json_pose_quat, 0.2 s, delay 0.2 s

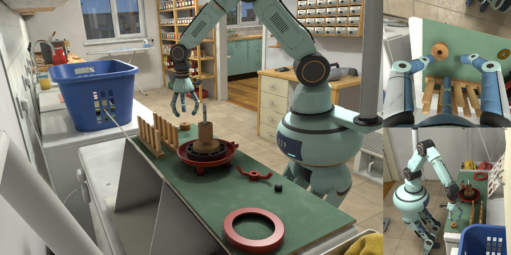R 397 -269 100, 0 1 -100, 23 97 1, 60, tips 0 -38 147, 33 19 146, -33 19 147. Base. Camera 808 881 473, -33 -88 -34, -93 37 -6
{"arm": {"position": [0.397, -0.269, 0.100], "rotation": [0.002, -0.114, -0.994, -0.003], "gripper": 0.060, "thumb": [0.000, -0.038, 0.147], "index": [0.033, 0.019, 0.146], "middle": [-0.033, 0.019, 0.147]}, "base": [0.000, 0.000, 0.000]}

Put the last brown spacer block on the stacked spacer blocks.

{"arm": {"position": [0.393, -0.291, 0.067], "rotation": [-0.001, -0.114, -0.994, 0.001], "index": [0.033, 0.020, 0.146]}}
